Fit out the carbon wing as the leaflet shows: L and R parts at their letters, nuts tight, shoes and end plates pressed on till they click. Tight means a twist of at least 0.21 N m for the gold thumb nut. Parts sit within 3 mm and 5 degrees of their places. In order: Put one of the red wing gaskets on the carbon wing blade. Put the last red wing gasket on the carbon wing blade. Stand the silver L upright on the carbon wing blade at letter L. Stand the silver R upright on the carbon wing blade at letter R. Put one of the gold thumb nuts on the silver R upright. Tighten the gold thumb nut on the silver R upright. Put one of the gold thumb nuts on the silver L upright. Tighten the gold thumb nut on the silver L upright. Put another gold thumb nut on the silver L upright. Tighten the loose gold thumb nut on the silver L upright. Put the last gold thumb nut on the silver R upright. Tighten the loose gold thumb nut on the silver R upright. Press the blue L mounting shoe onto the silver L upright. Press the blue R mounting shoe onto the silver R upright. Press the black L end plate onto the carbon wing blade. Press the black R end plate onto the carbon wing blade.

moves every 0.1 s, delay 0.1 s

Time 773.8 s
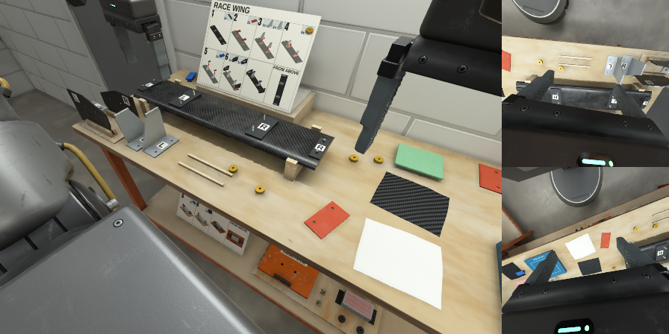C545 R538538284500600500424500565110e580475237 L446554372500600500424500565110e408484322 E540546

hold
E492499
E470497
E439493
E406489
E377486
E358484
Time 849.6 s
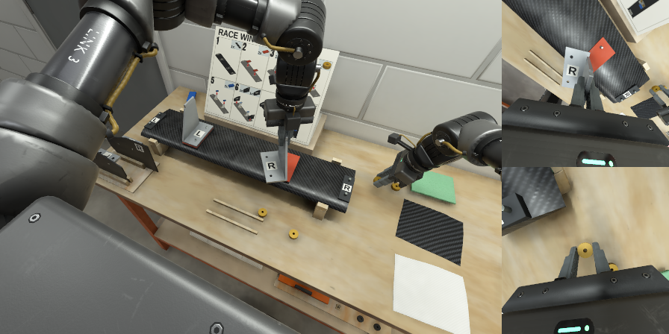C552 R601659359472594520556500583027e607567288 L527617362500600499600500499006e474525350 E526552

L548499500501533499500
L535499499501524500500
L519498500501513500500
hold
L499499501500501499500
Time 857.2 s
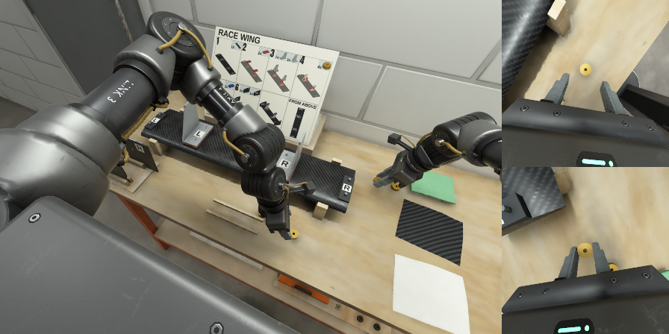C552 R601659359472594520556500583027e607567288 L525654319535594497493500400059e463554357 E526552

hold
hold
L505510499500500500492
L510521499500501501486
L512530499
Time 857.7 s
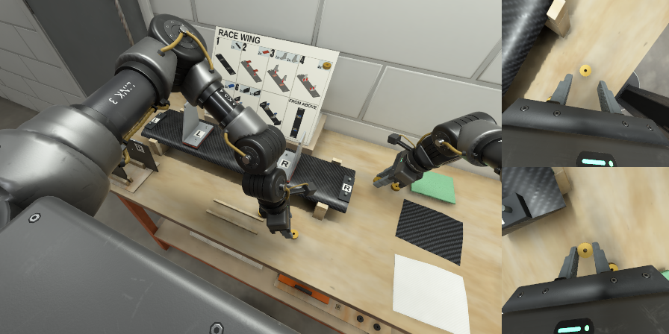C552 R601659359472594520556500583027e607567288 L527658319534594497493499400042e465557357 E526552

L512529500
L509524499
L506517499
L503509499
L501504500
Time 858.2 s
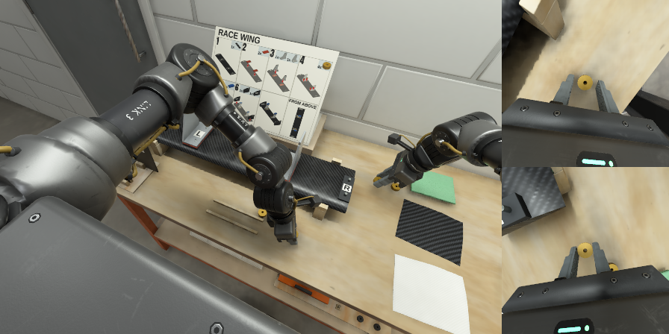C552 R601659359472594520556500583027e607567288 L531668318534594497492499400042e469566354 E526552

hold
L500500500501500500460
L500499500501500500460
L500499500500500500460
L499500500500500500472
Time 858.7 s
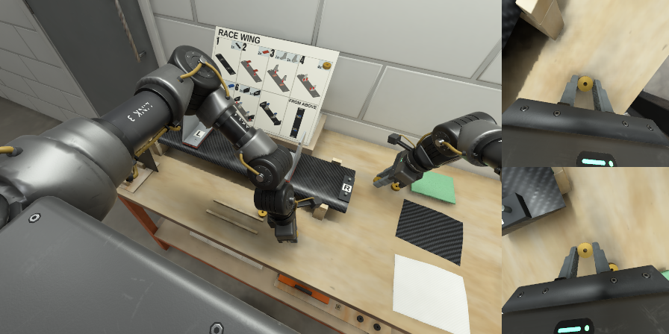C552 R601659359472594520556500583027e607567288 L531669318534594498492500400027e469566354 E526552

L500498500
L500489500
L500479500
L500475500
L500477499
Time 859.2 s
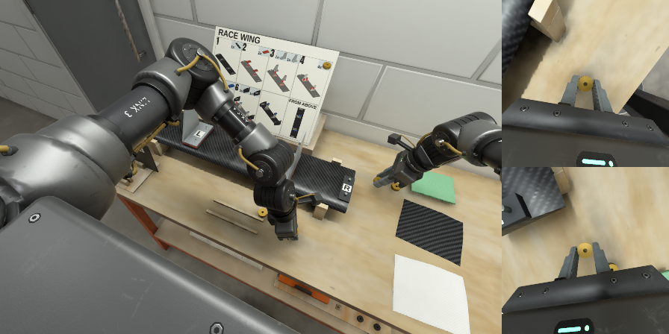C552 R601659359472594520556500583027e607567288 L531662318534594498492500400027e469561355 E526552

L500486500
hold
hold
hold
L495487502500499500500
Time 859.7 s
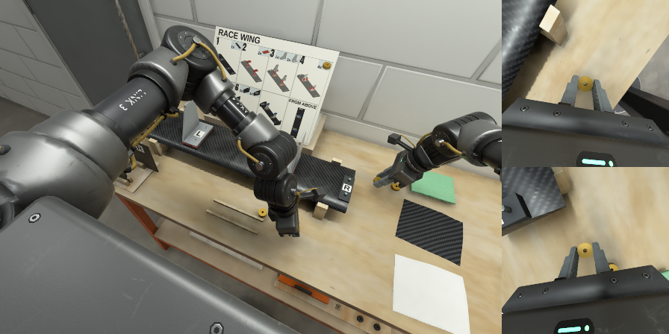C552 R601659359472594520556500583027e607567288 L531659319534594498492500400027e469558355 E526552

L489473504500498500500
L484460508500496500500
L480455511500496500500
L480456517500496500500
L482462523500496500500
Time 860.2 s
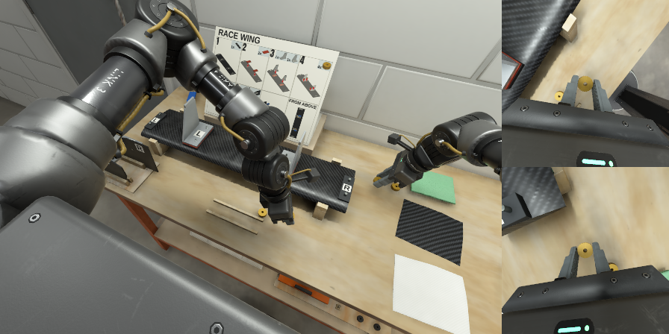C552 R601659359472594520556500583027e607567288 L523641323534594500498501400027e459543358 E526552

L485474531499495500500e466475501
L487483539499496500500
L490494548500496500500
L492502553500496500500
L493507557500495500500
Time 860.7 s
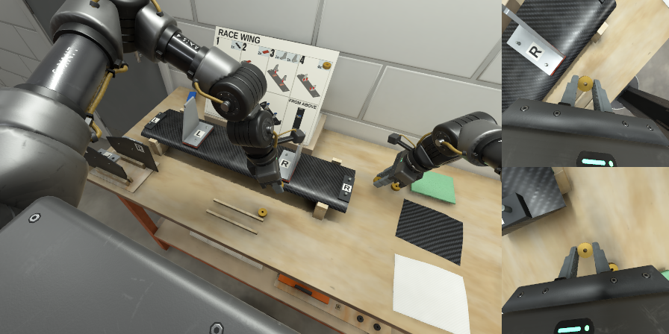C552 R601659359472594520556500583027e607567288 L517633343534594501505500400027e443537358 E526552

L494508556501495500500e487504500
L495507546501496500500e493503500
L497505533
L498502518
L499500507501499500500
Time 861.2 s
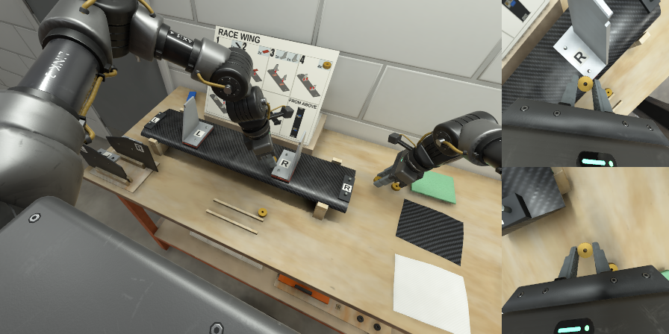C552 R601659359472594520556500583027e607567288 L515636363534594503510500401027e438539358 E526552

hold
hold
hold
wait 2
L509506495499500500500
L517511490
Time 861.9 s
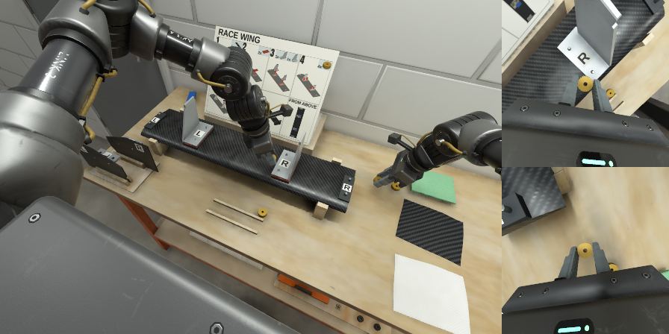C552 R601659359472594520556500583027e607567288 L515636364534594504511500401027e439539358 E526552

L518514490
L512512494
L505508497
hold
hold
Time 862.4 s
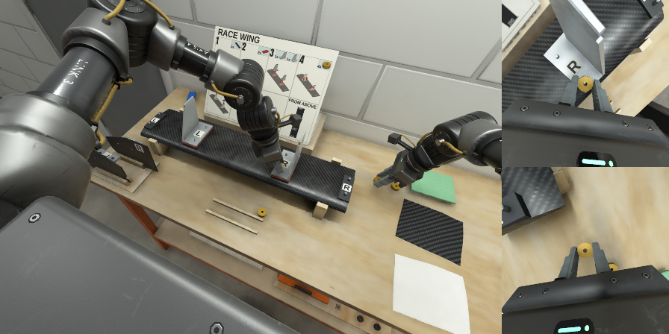C552 R601659359472594520556500583027e607567288 L521642360534594503511500401027e445543359 E526552

hold
hold
L501500500
L501502500
L500503500
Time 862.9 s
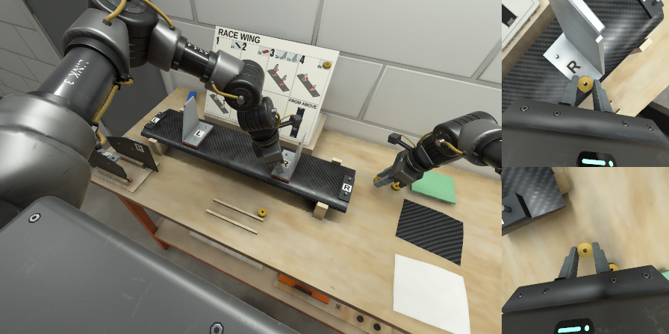C552 R601659359472594520556500583027e607567288 L521642360534594503511500401027e445543359 E526552

L500504500
L500504500
L500505500
L500506500
L501505500
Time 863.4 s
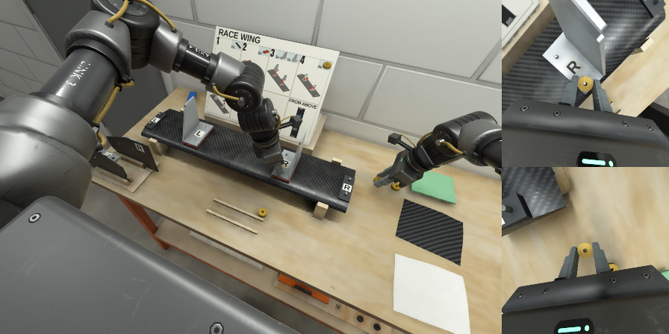C552 R601658359472594520556500583027e607567288 L521644361534594503511500401027e446545359 E526552

hold
hold
hold
L501502500500509500500
L501503499500520500500
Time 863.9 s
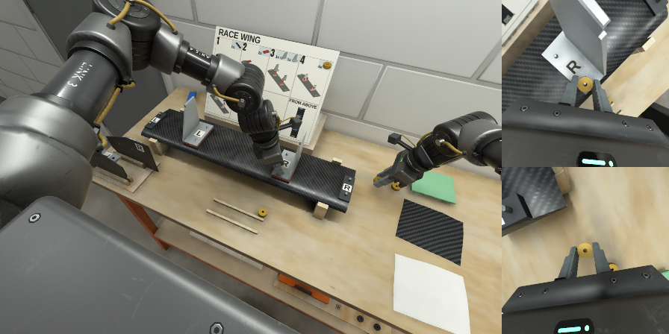C552 R601658359472594520556500583027e607567288 L522644361534594503510500401026e446545359 E526552

L501503499500529500500
L501503499501533500500
L501503499501535500500
L501503499500535500500e512502500
L501503499500532500500
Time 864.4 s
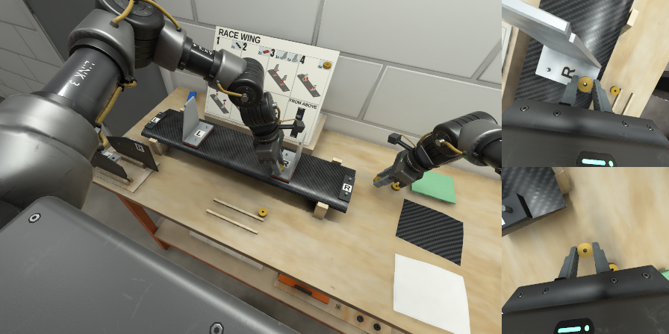C552 R601658359472594520556500583027e607567288 L521644360531594486460500408026e449543359 E526552

L501503499500527500515
L501503500500517500506e509502500
hold
hold
L499498500
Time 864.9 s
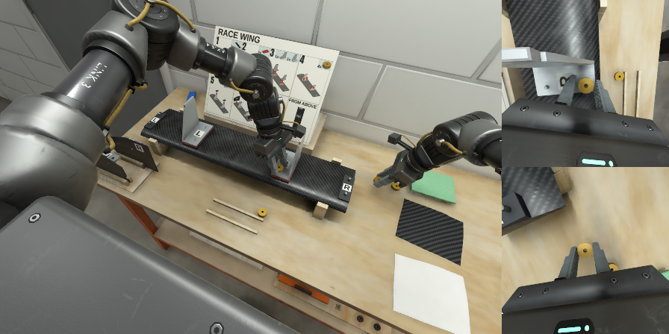C552 R601658359472594520556500583027e607567287 L521644360525594477434499425032e453544358 E526552

L500494499501496500500
L500489500501491500500
L501488500500480500500
L500491501500471500500
L500495500500464500500
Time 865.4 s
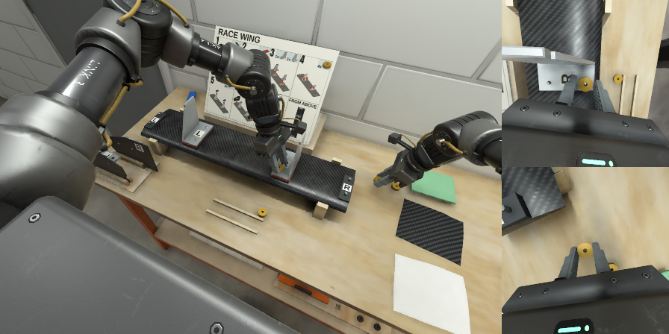C552 R601658359472594520556500583027e607567288 L521641360529594483449500414032e447543359 E526552

L500498501500461499500
L502500503500463499500
L504502506500469500500
L504504505500481500500
L502506502
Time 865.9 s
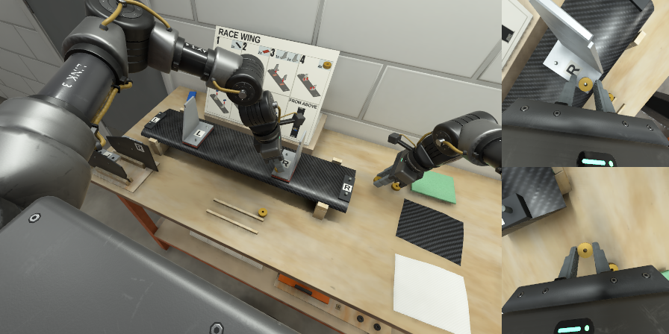C552 R601658359472594520556500583027e607567288 L523640362534594502505500400032e444547359 E526552

L500505500
hold
hold
hold
L494505503
L490505507
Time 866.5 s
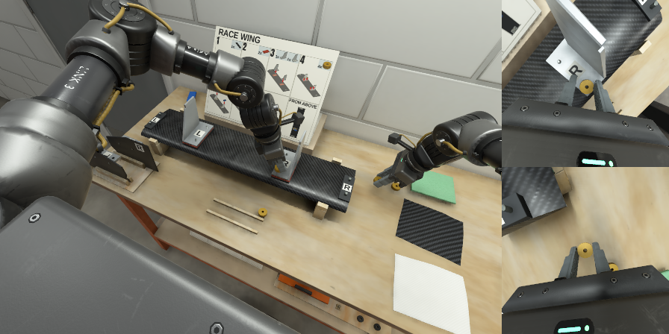C552 R601658359472594520556500583027e607567288 L523641362535594503508500400032e443547360 E526552

L489505514e494498500
L493505519
L500505519
L506505515
L511505506
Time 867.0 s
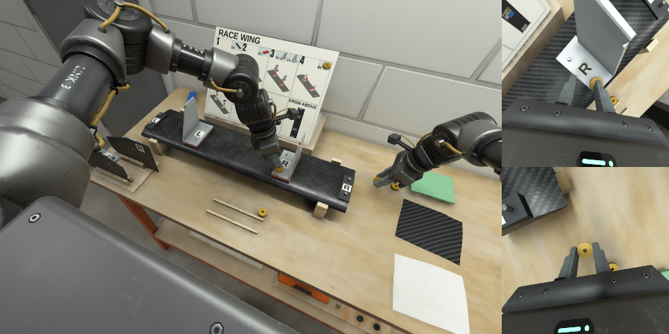C552 R601659359472594520556500583027e607567288 L521641368535594502508499400033e443547360 E526552

L512505498
L509505490
L504505484
L497505482
L491505485
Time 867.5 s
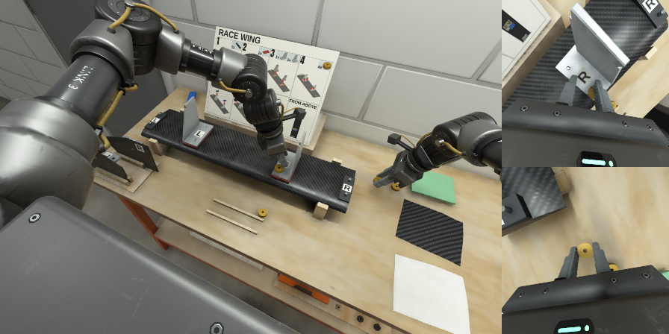C552 R601659359472594520556500583027e607567288 L525641365535594503508500400032e445547359 E526552

L487505493
L486505502
L489505511
L493505517
L500505518
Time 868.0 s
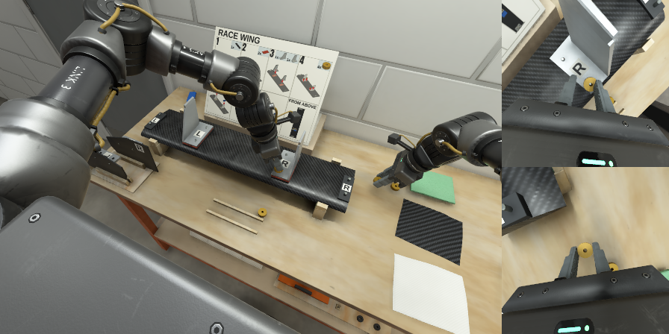C552 R601659359472594520556500583027e607567288 L520641365535594502508500400033e441548360 E526552

L506505514
L510505506
L512505498
L509505490
L505505484
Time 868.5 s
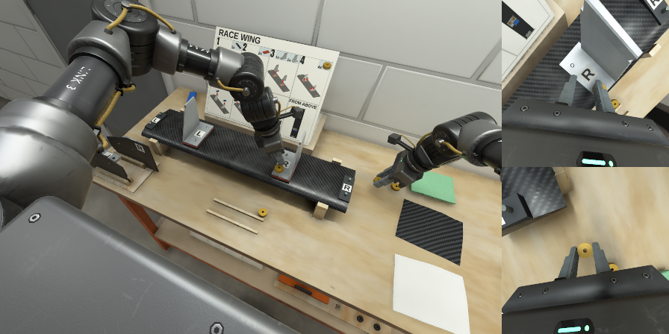C552 R601659359472594520556500583027e607567288 L524641368535594503508500400032e446548359 E526552

L498505482
L492505485
L487505493
L486506502
L488506511
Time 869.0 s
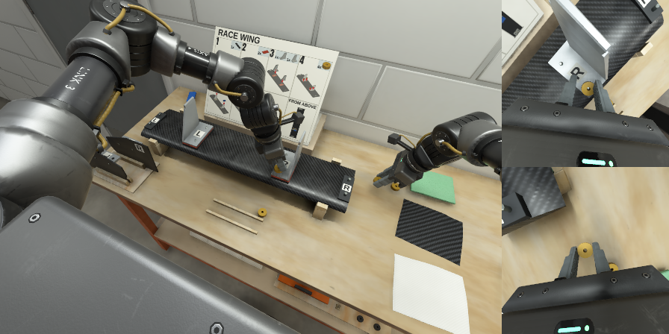C552 R601659359472594520556500583027e607567288 L522641363535594503508500400033e442548360 E526552

L493506516
L500505518
L506505515
L510505507e514498500
L511505497
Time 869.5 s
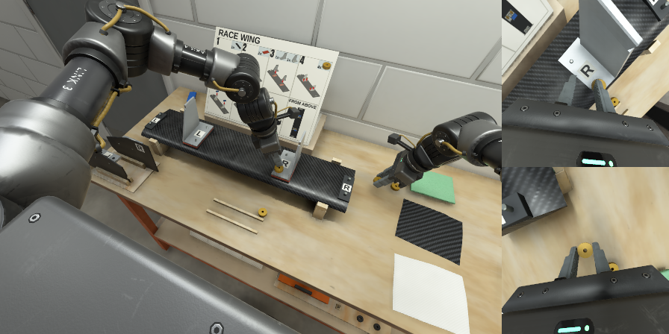C552 R601659359472594520556500583027e607567288 L522642369535594502508499400033e444548360 E526552

L509505490
L505505484
L498505482
L492505484
L487505493
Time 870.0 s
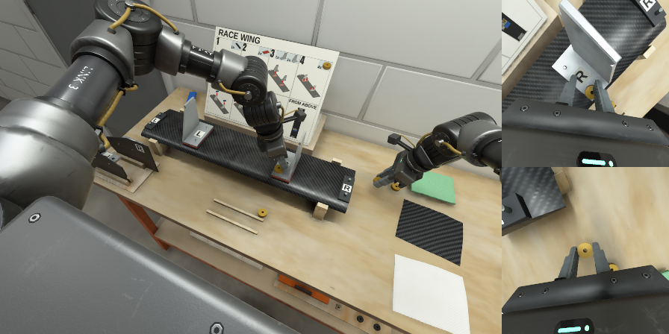C552 R601659359472594520556500583027e607567288 L524642364535594503508500400031e445547359 E526552

L486506502
L489506511
L493505517
L500505518
L506505515
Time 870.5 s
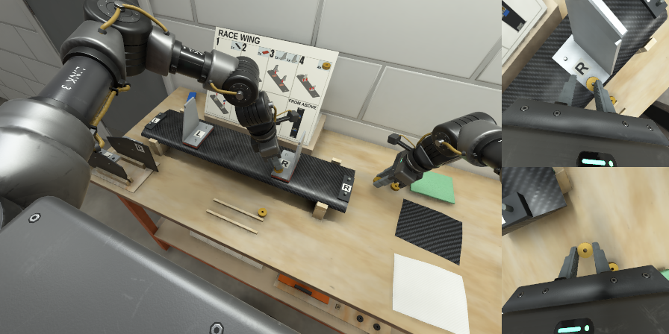C552 R601659359472594520556500583027e607567288 L520642367535594502508500400033e442548360 E526552

L511505506
L511505498
L509505490
L505505484
L498505482
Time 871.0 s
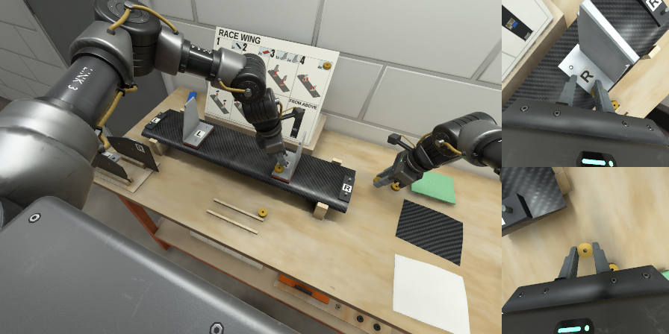C552 R601659359472594520556500583027e607567288 L524642367535594503508500400031e446548359 E526552

L492506484
L487506493
L486506501
L488506511
L493506516
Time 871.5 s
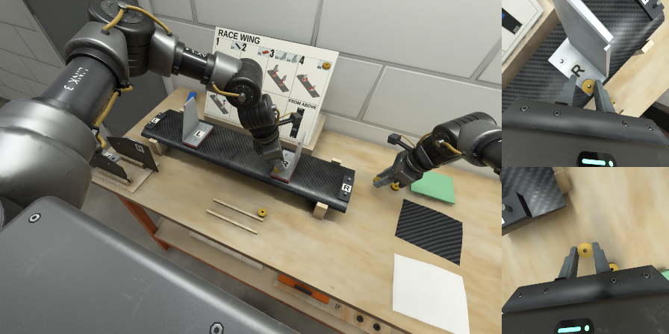C552 R601659359472594520556500583027e607567288 L521642364535594503508500400033e441548360 E526552

L500505518
L506505514
L510505507
L512505498
L509505490
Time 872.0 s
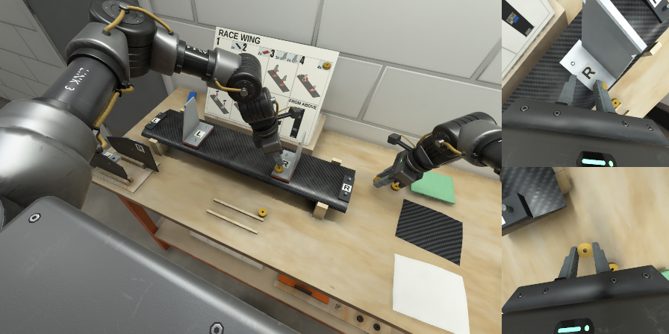C552 R601659359472594520556500583027e607567288 L523642369535594502508499400032e445548360 E526552

L505505484
L498506482e500498500
L492506484e496499500
L487506492
L486506501
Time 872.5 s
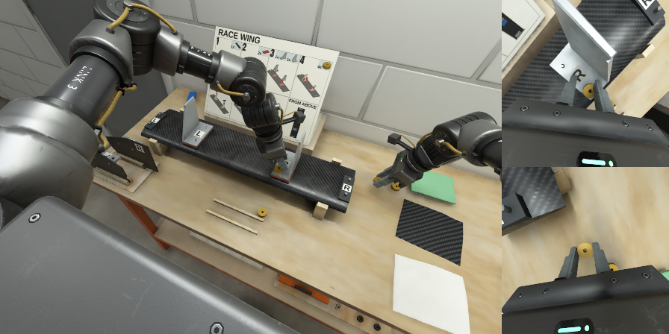C552 R601659359472594520556500583027e607567288 L523642363535594503508500400032e444547360 E526552

L488506511
L493506517
L500506518
L506505514
L510505507
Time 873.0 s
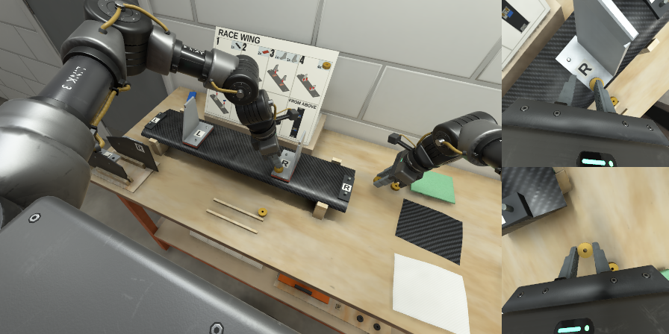C552 R601658359472594520556500583027e607567288 L521642368535594502508499400033e443548360 E526552

L511505498
L509505490
L505505484
L498506483
L493506485
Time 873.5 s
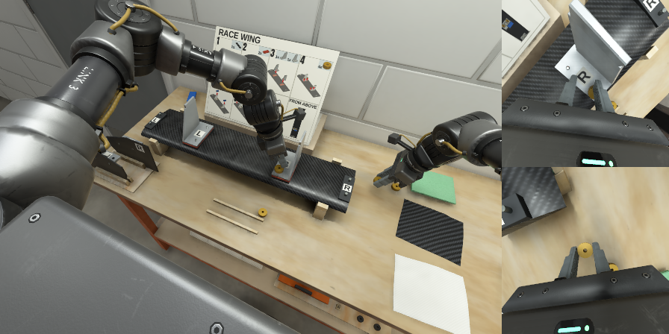C552 R601659359472594520556500583027e607567288 L525642365535594503508500400032e445548359 E526552

L492506490
L495506494
hold
hold
L493505501
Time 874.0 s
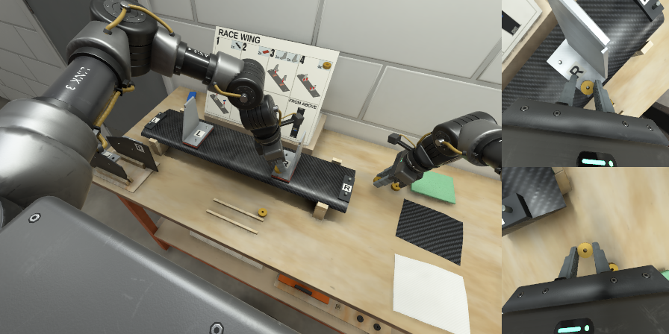C552 R601659359472594520556500583027e607567288 L523642362535594503508500400032e444548359 E526552

L489505505
L489505512
L493505517
L500505518
L506505514
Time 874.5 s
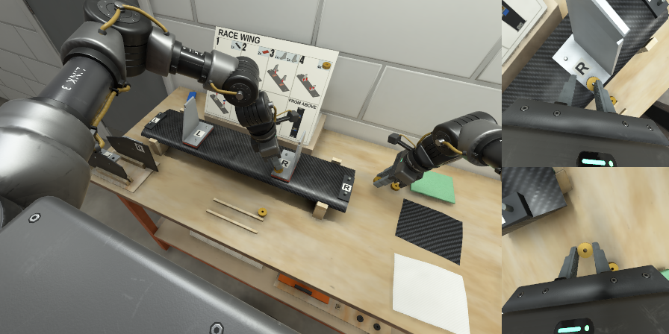C552 R601658359472594520556500583027e607567288 L521642367535594502508500400033e442548360 E526552

L511505506
L512505498
L509505490
L504505484
L497505482
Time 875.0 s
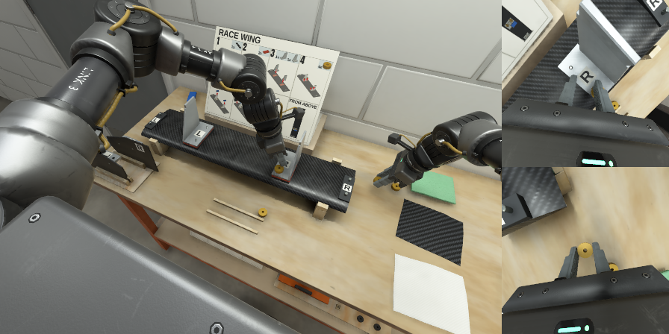C552 R601659359472594520556500583027e607567288 L525642367535594503508500400032e446548359 E526552

L491505485
L487505492
L486505501
L488505511
L492505517e499497500
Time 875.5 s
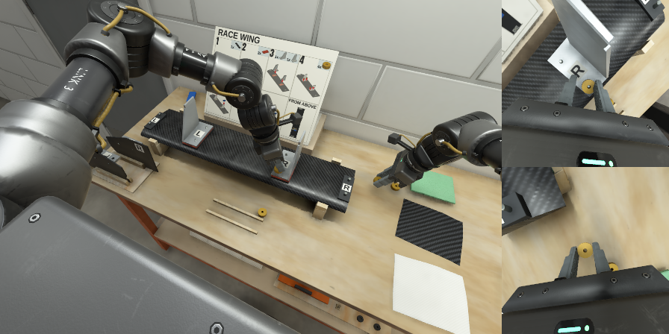C552 R601659359472594520556500583027e607567288 L521642364535594503508500400033e441549360 E526552

L499505518e506498500
L506505515
L511505507
L513505500
L511505497
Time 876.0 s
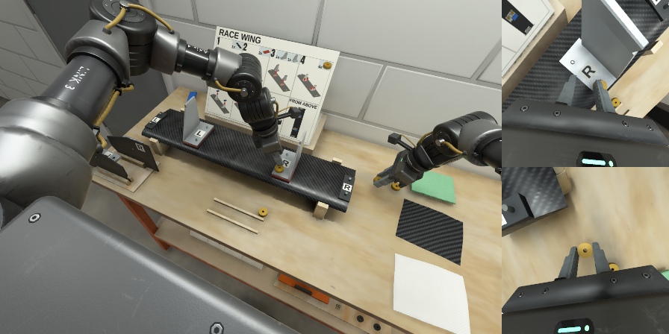C552 R601658359472594520556500583027e608567288 L523642369534594502508499400032e446547360 E526552

hold
hold
hold
hold
L502501500500500500510
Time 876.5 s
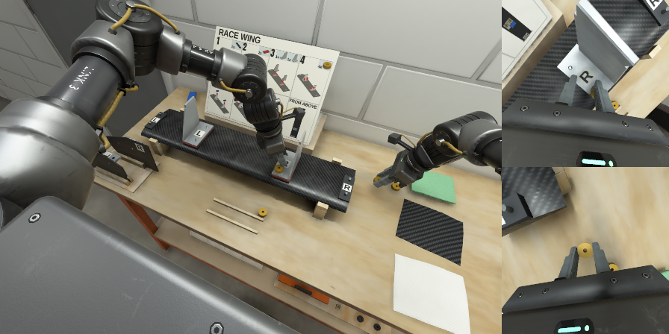C552 R601658359472594520556500583027e608567288 L524642368534594503508500400032e446548360 E526552

L501498497
L496497485500498500500
L490498474500496500500
L490502478
L494506490
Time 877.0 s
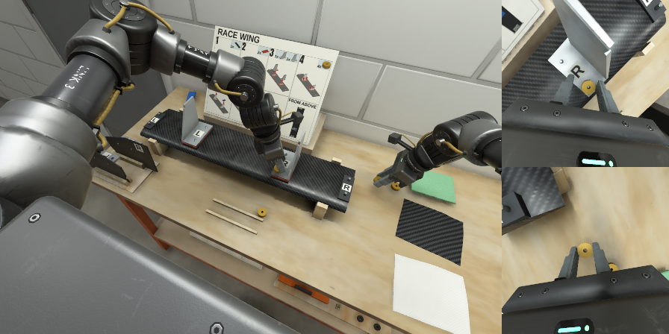C552 R601658359472594520556500583027e607567288 L521642361534594504511500401042e443547359 E526552

L499509499
L501509500
L501506500
hold
hold
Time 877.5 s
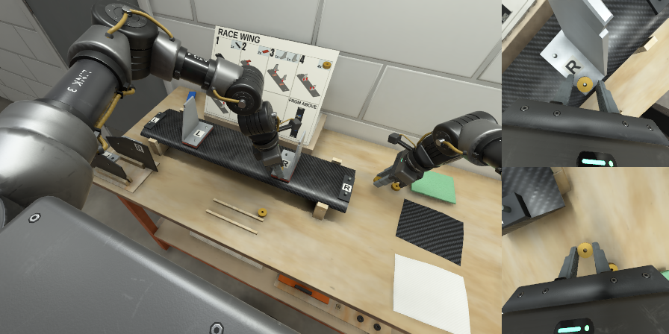C552 R601659359472594520556500583027e607567288 L521645360534594504511500401042e443550359 E526552

L499499500501500500460
L500500500500500500460
L500500500500500500460
hold
hold
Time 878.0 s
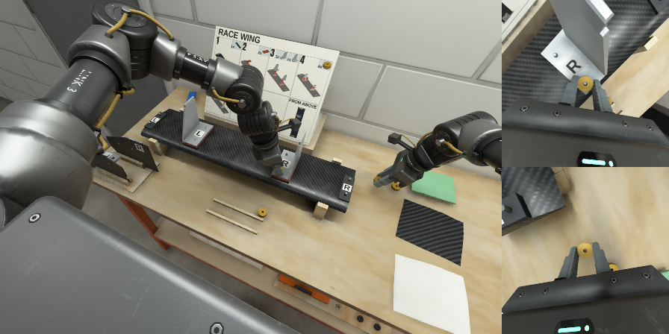C552 R601658359472594520556500583027e607567288 L521645360534594504511500401026e443549359 E526552

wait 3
L500500499500507500500
L500500499500514500500
L500500499500518500500
L500500499500518500500
L501500499500518500500
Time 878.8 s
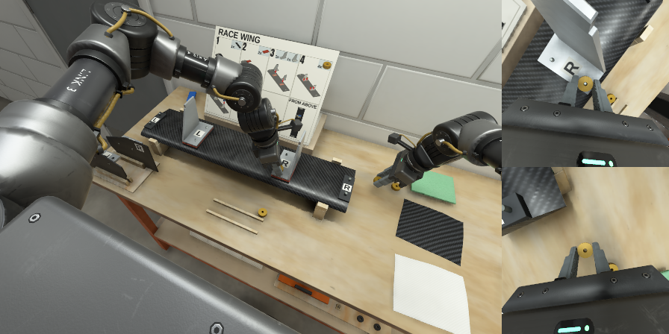C552 R601658359472594520556500583027e607567288 L521645360534594497491500400026e443549359 E526552

L501500499500518500500
L500500499500514500500
L500500499501510500500
L500500499501508500500
L500500500500500500500
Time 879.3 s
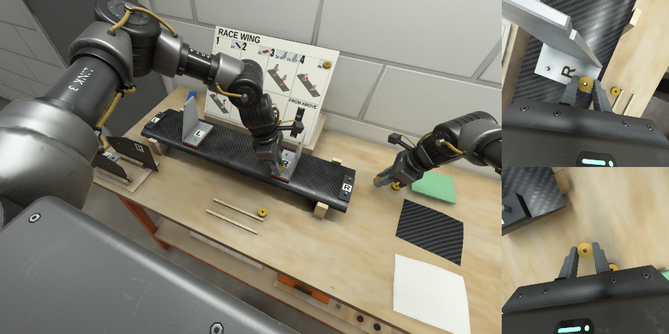C552 R601659359472594520556500583027e607567288 L521645360532594490471500404027e445548359 E526552

hold
hold
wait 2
L500500500500499500514
hold
hold
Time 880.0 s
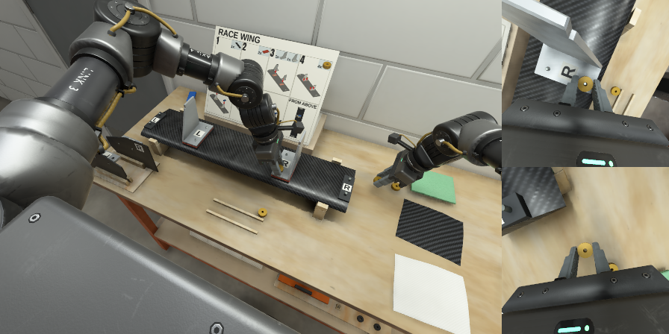C552 R601658359472594520556500583027e607567288 L521645360533594491473500404033e445548359 E526552

hold
hold
R500494496 L498496500
R501484490 L497491500
R503471483 L495485501
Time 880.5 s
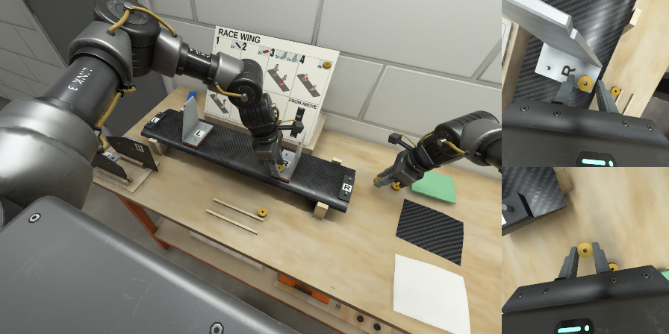C552 R601656357472594520556500583027e611564285 L521643360533594491474500404040e444547359 E526552

R503461477 L494481501
R503456473 L491483505
R503454472 L490489512
R503454473 L486495521
R502454474 L483497527
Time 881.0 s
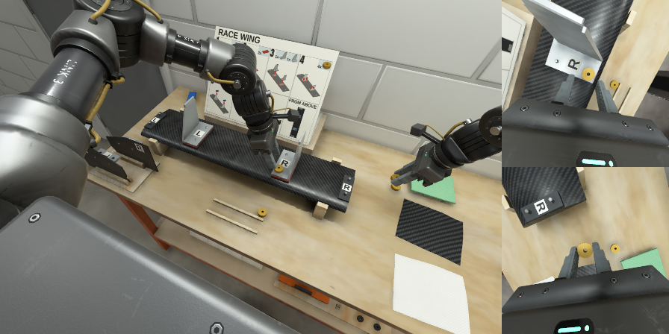C552 R603635346472594520556499583027e628549273 L516637365533594491474500404040e439543359 E526552

R502455473 L483497526
R503455472 L486496521
R504455472 L492497512
R504455473 L497498505
R503461477 L500500501
